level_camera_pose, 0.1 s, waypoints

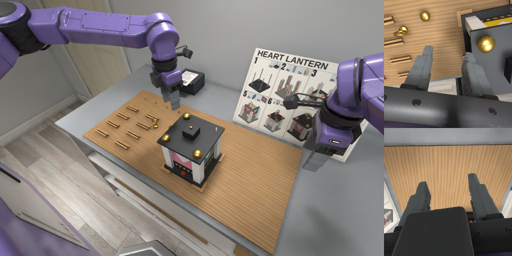R 272 389 264, 0 100 0, -39 0 -92, 56. L -86 378 480, 0 100 0, 58 0 -82, 42. Base. Camera 580, -4 73 69, 100 5 0
R568597316500600500461500408056 L478595370500600500558500418042 B500500500

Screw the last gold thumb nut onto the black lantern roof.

L475613379500600500589500455043
